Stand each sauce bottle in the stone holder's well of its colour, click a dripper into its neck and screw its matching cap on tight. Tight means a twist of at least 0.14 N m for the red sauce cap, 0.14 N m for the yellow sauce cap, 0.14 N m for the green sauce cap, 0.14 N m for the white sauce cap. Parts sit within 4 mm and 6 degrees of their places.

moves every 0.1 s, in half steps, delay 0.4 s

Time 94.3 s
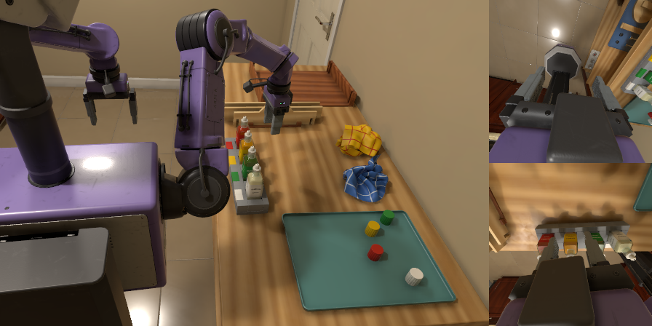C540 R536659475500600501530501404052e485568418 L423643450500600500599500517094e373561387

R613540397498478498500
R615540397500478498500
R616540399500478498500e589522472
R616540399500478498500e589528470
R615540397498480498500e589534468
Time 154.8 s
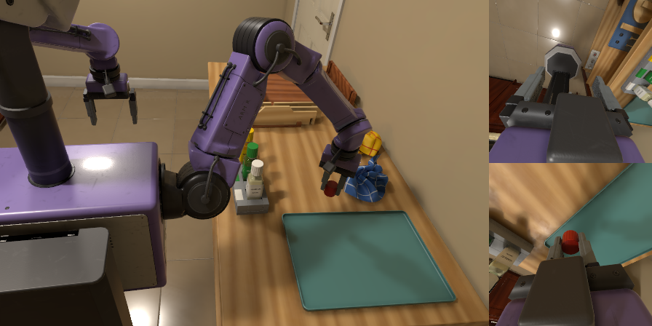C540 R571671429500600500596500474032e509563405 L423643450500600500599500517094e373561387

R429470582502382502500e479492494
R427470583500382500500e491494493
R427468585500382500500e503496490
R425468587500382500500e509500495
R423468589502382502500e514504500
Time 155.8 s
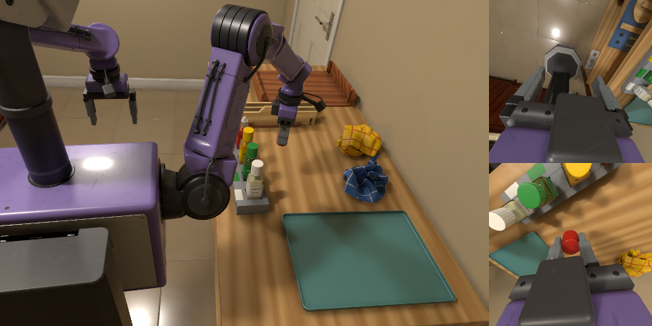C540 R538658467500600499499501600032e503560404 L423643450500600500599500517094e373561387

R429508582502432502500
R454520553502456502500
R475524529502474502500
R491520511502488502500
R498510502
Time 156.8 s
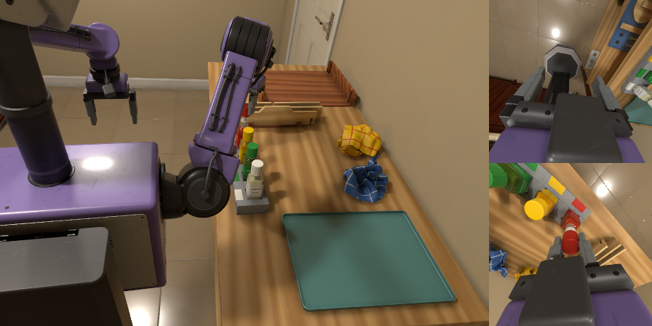C540 R513656495500600500416500555032e506570418 L423643450500600500599500517094e373561387

R500526498
R500526500
R500526500e493508511
R500524500
R500520500
R500516500500506500500
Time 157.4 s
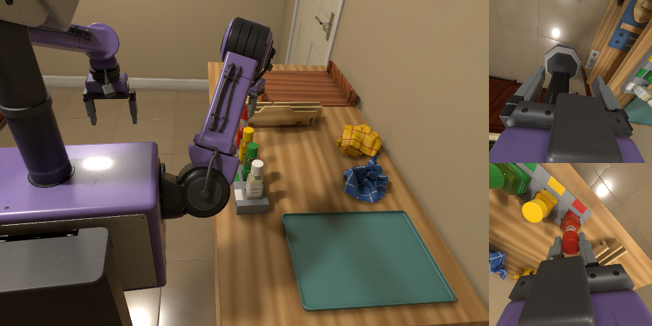C540 R513660495500600500416500555032e506571419 L423643450500600500599500517094e373561387

R500510498500534500500
R500504498500568500500
R500504500500604500500
R500504500498626500500
R500504500498640500500
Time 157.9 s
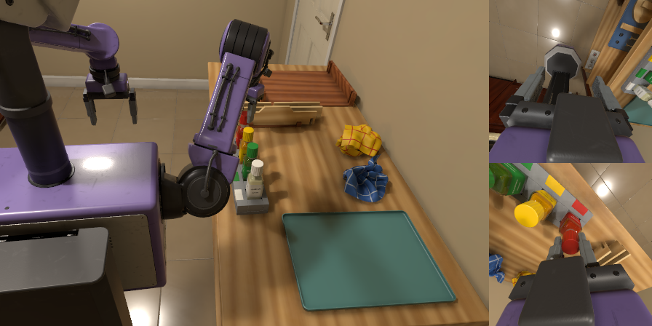C540 R513664495500600500418500557032e504572421 L423643450500600500599500517094e373561387

R500504500498644500500e439506515
R500504500498644500500
R500504500500644500500
R498504500500646500500
R500504500500646500500
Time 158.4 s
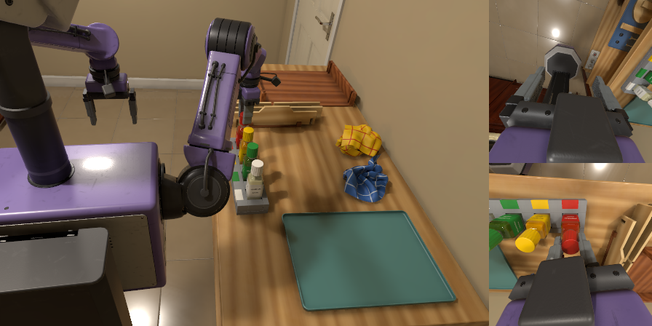C540 R513664495500600500489500599032e494572423 L422643450500600500599500517094e373561387

R500504500500646500500e453518513
R500504500500644502500
R500504500500644500500
R500504500500646500500e463520512
R500504500500646500500
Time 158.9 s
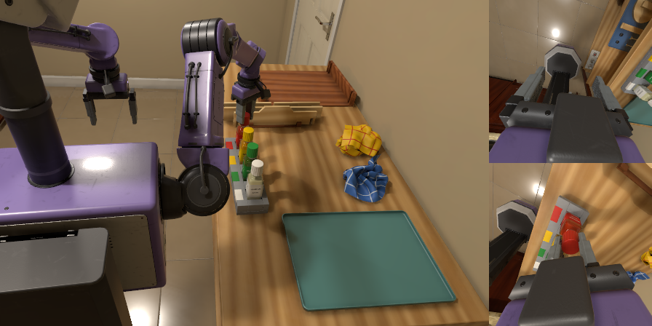C540 R513665495500600501578500562032e485573424 L422643450500600500599500517094e373561387

R500504500500646500500
R500504500500646500500e471520511
R500504500500646500500
R500504500500644500500
R500504500500644500500e477520509
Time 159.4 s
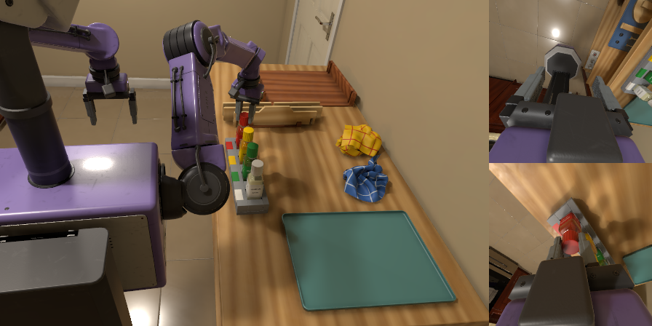C540 R513665495500600500590500457032e477577427 L422643450500600500599500517094e373561387

R500504500500644500500
R500504500500642500500
R500504500500628500500e483516506
R500504500500608500500
R500504500500568500500
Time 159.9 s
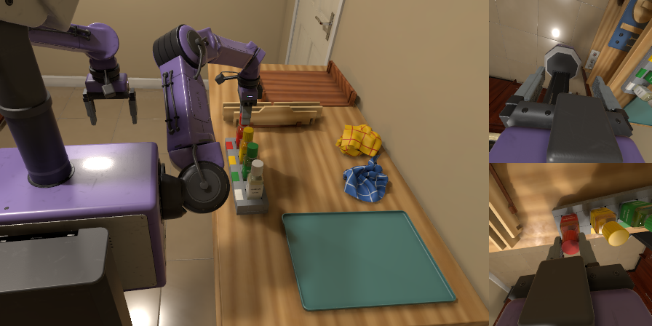C540 R513665495500600500501500400032e471581428 L422643450500600500599500517094e373561387

R500504500500534500500
hold
hold
hold
R500500500
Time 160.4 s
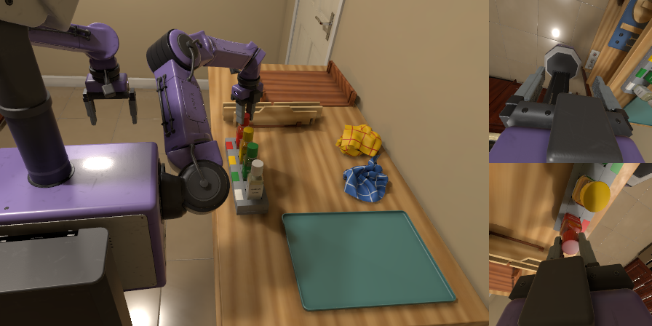C540 R513665495500600500421500438032e468584430 L422643450500600500599500517094e373561387

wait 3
R500500500500500500515
R500500500500500500511
hold
hold
R500500500500498500500
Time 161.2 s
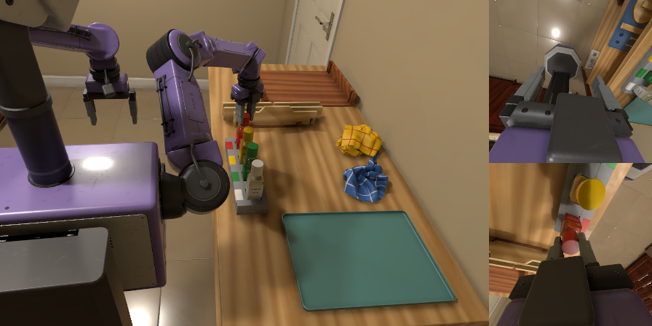C540 R513665495500600500420500440032e468584429 L423643450500600500599500517094e373561387

R500500500500472500500
R500502500500438500500
R500502500500402500500e508492497
R500502500500378500500
R500500500500364500500
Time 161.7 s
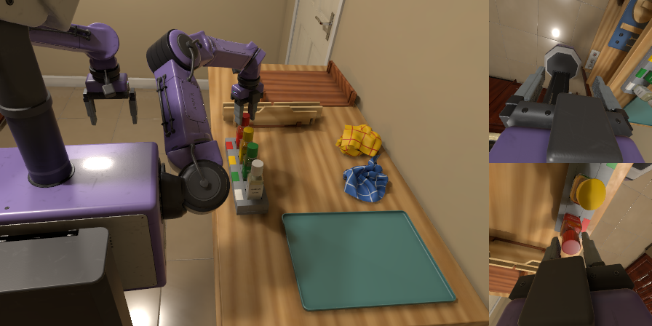C540 R513665495500600500420500439043e468584429 L423643450500600500599500517094e373561387

R500500500500358500500e517486494
R498498500500356500500
R498500500500356500500
R500500500500356500500e523484493
R500500500500356500500
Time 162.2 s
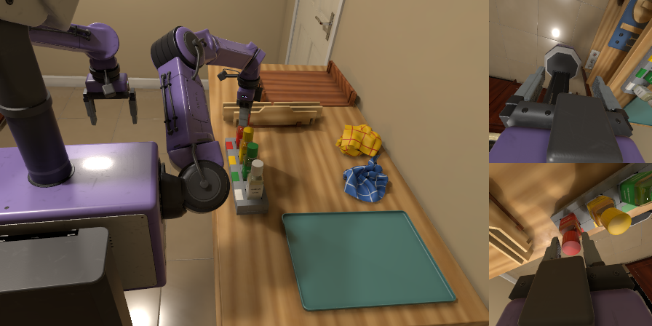C540 R513666495500600500502500400043e471581429 L423643450500600500599500517094e373561387

R500500498500356500500
R500498500500356502500e529484491
R500500498500356500500
R500498500500356500500
R500500500500356500500
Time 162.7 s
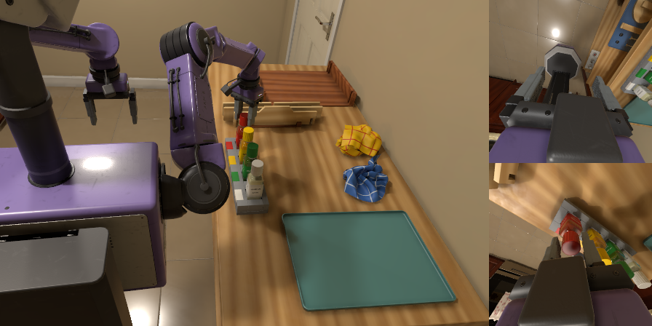C540 R513666495500600500591500458043e477577427 L423643450500600500599500517094e373561387

R500498500500356500500e541486491
R500500500500356500500
R498500500500356500500
R498500500500356500500
R500498500500356500500e549492489
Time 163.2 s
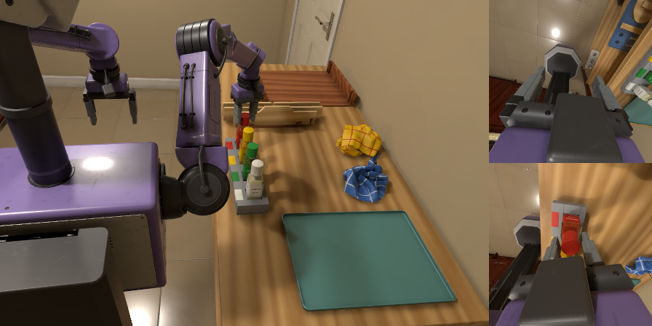C540 R513666495500600500584500554043e483574425 L422643450500600500599500517094e373561387

R500500500500356500500
R500500500500356500500
R500500500500370502500e549502489
R500498500500388502483
R500498500500426500500
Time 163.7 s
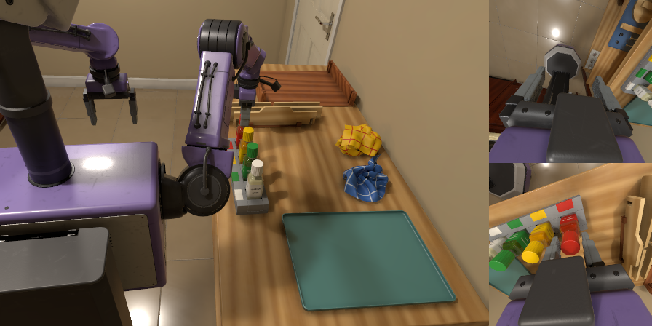C540 R513666495500600499488501599043e494572423 L423643450500600500599500517094e373561387

hold
R498498500502490500500
hold
R500500500502526500490
R500500500500560500500
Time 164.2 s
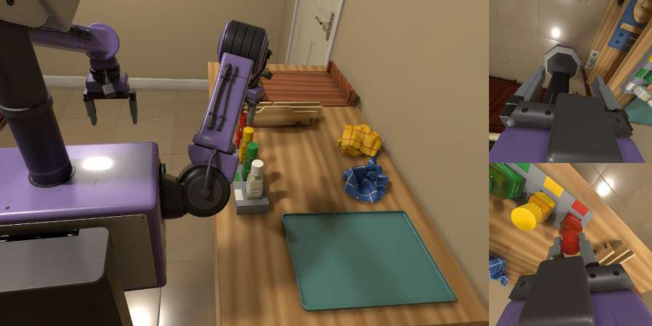C540 R513666495500600499417501556032e504573421 L423643450500600500599500517094e373561387

R500502500500598500500
R498502500500624500500
R498502500500638500500e441500513
R500502500500642500500
R500502500500644498500
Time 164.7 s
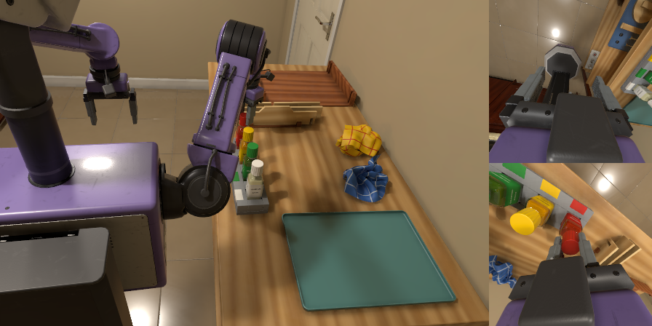C540 R513666495500600499430500572032e503572421 L423643450500600500599500517094e373561387

R498502500500644498500
R500502500500644500500
R500502502500644500500e451516511
R500502502500644500500
R500502502498644500500
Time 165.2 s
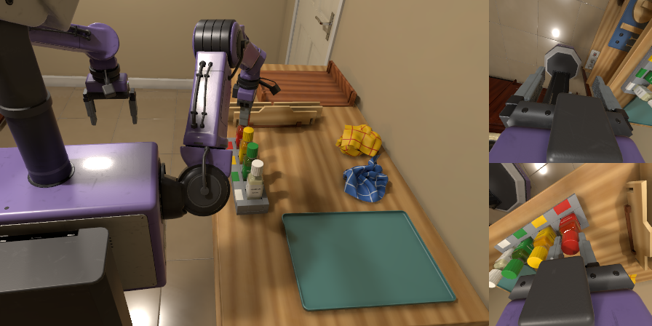C540 R513666495500600500540500592032e489573424 L423643450500600500599500517094e373561387

R500502502500644500500
R500502500500644500500e463518510
R500502500500644500500
R500502500500644500500
R500502500500644500500e471518509
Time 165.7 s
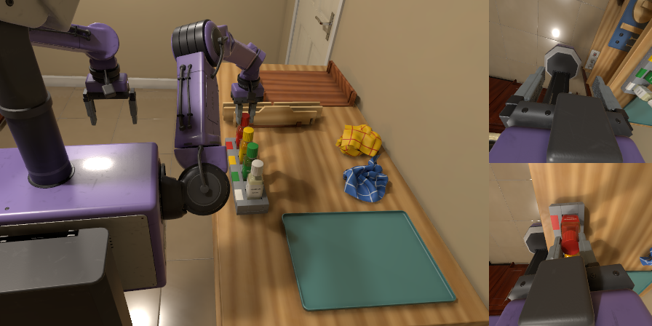C540 R513666495500600500599500515032e481575426 L422643450500600500599500517094e373561387

R500502500500644500500
R500502500500644500500
R500502500500644500500e479518508
R500502500500644500500
R500502500500642500500
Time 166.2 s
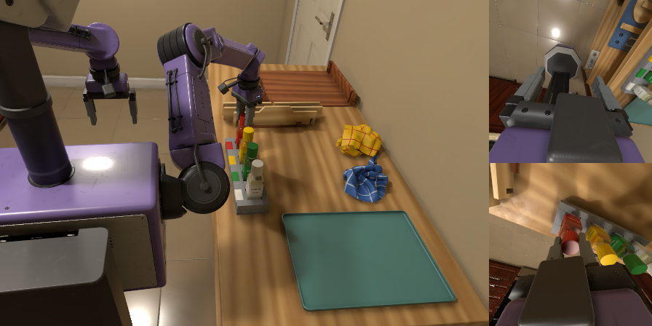C540 R513666495500600500557500418032e474579428 L423643450500600500599500517094e373561387

R500502500500630500500e485516506
R500502500500614500500
R500502500500578500500
R500502500500542500500
hold
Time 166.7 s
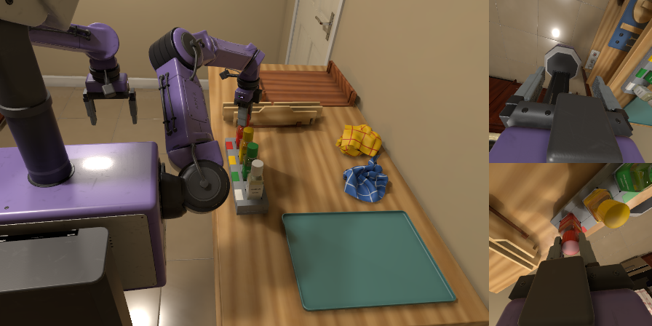C540 R513666495501600500453500412032e469583429 L422643450500600500599500517094e373561387

hold
hold
R502500500500504500520
hold
hold
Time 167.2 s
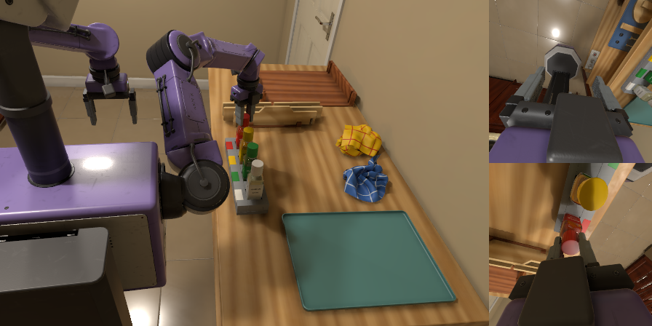C540 R513666495500600500421500439032e468584430 L422643450500600500599500517094e373561387

R500500500
R500496498
R498484498
R497466494500498500500
R496440486500496500500
R494420466500492500500e495448456
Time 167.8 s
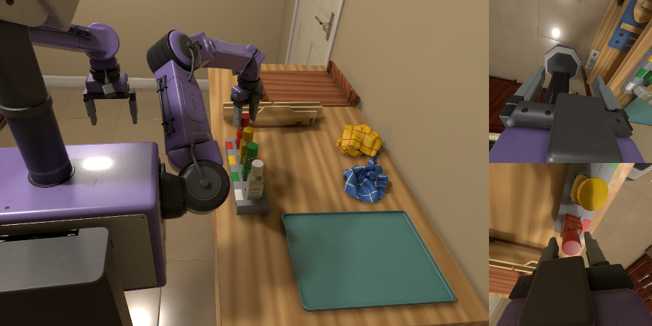C540 R513667495500600500420500440052e468584430 L423643450500600500599500517094e373561387

R487406439500486500500e498422430
R483410419500482500500e504410409
R480426414500482502500e510416404
R484446425500486502500e511436416
R488466445498492500500e506460441
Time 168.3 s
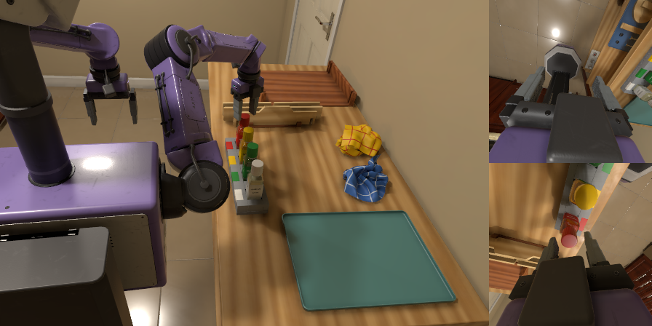C540 R513658493500600500421500439052e467579426 L423643450500600500599500517094e373561388

R492480467498496500500e500478466
hold
hold
hold
hold
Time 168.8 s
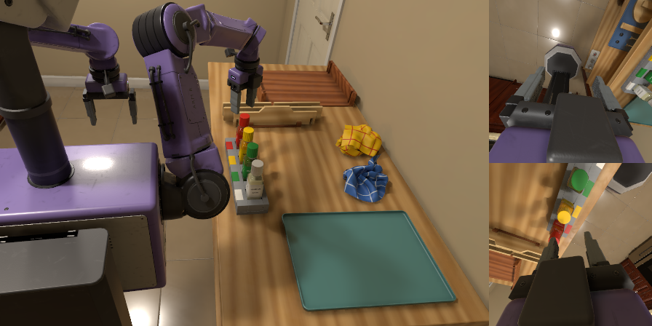C540 R509642476500600501429501430052e468562406 L423642450500600500599500517094e373561387

hold
hold
hold
hold
hold
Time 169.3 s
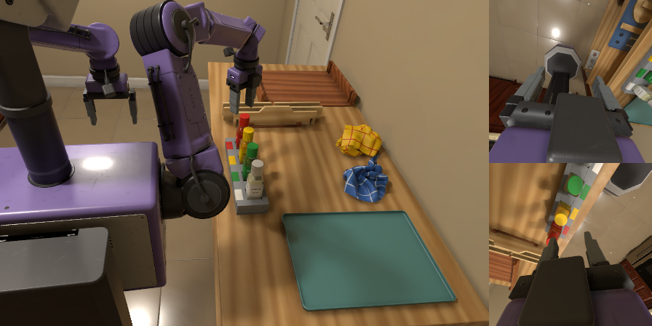C540 R509641475500600500429500430052e468562405 L423643450500600500599500517094e373561387

hold
hold
hold
hold
hold
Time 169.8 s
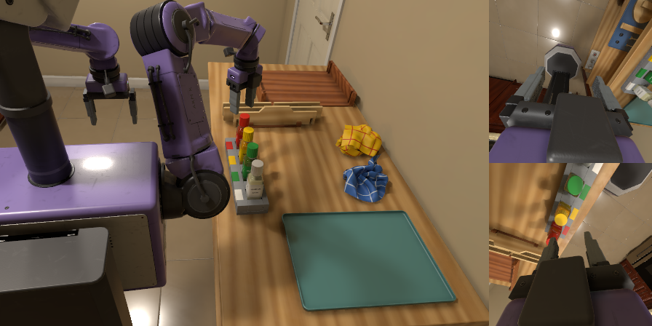C540 R509641475500600500429500430052e468562405 L423643450500600500599500517094e373561387

done
